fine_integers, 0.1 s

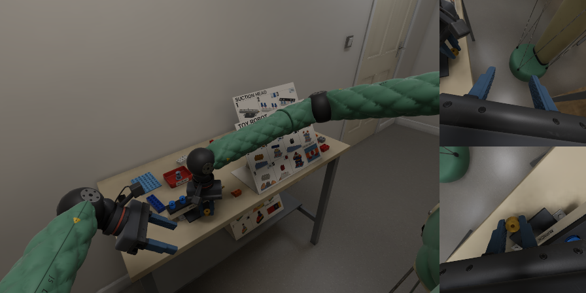R 671 212 59, 0 1 -100, 60 80 0, 23. L 559 389 189, -37 -67 -64, -87 49 0, 60. Base. Camera 183 506 660, 68 -52 -52, -63 -77 -6
67116,21164,5916,-9924,-29773,-74,2266,55910,38877,18871,11780,-20108,5502,6018,0,0,0

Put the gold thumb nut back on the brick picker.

67111,21170,6066,-9791,-29810,-63,42,55902,38855,18888,11776,-20109,5509,6018,-1,1,3
